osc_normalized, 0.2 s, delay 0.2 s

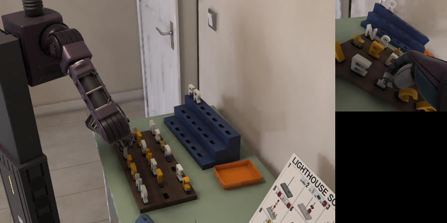R 254 -153 79, 12 17 -98, 93 -36 5, 8, tips 12 28 105, 21 48 106, 5 49 105, -8 34 53, -18 33 48. Base. Camera -541 -1447 1063, 54 69 -48, 77 -64 -4

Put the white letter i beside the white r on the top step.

[0.006, -0.002, 0.044, 0.000, 0.000, 0.000, 1.00, 0.000, 0.000, 0.000, 0.000, 0.000, 0.000, 0.000, 0.000, 0.000, 0.000, 0.000, -0.009, -0.003, 0.000, -0.010, 0.000, 0.000, 0.000]
